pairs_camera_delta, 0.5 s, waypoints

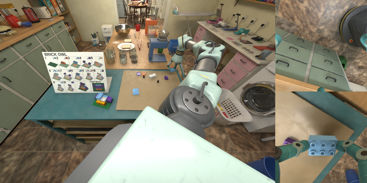R 320 -195 821, 0 64 77, 100 2 -1, 102, tips 0 -31 145, 26 21 149, -98 57 126. L -524 390 116, 0 64 77, 59 -62 52, 142, tips 0 82 147, 71 -41 147, -71 -41 147. Base. Head -54 50. Camera 1435, 0 -64 -77

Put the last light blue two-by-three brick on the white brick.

R: position x=-117 y=+35 z=-69 rotation rx=+0.5 ry=-6.6 rz=-8.7 grip=-15 thumb thumb_x=+0 thumb_y=+9 thumb_z=-3 index index_x=-8 index_y=-12 index_z=-3 middle middle_x=+0 middle_y=-1 middle_z=+0 | L: position x=+0 y=+0 z=+0 | base forward=+0 left=+0 turn_left=+0.0
